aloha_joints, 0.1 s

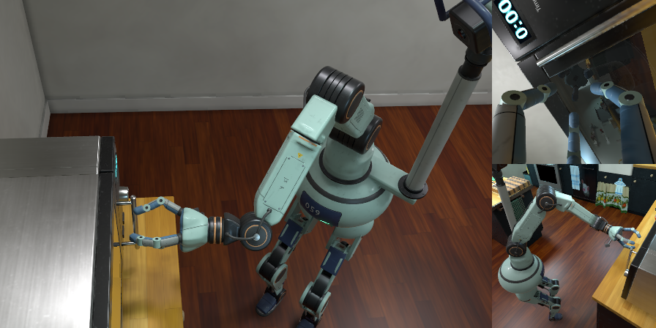R joints -1 29 99 -118 64 19, 649 -192 1159, 62 -79 -3, 65 53 -54, 59, tips 0 -38 146, 32 19 147, -32 19 147. Torso joints 270. Camera 1098 307 2080, -60 -34 -72, -59 80 10
[-0.011, 0.503, 1.734, -2.058, 1.111, 0.339, 0.42, 0.000, -0.038, 0.146, 0.032, 0.019, 0.147, -0.032, 0.019, 0.147, 0.270]

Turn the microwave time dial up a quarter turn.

[0.002, 0.479, 1.874, -2.156, 1.167, 0.458, 0.42, 0.000, -0.038, 0.146, 0.033, 0.019, 0.147, -0.033, 0.019, 0.147, 0.270]
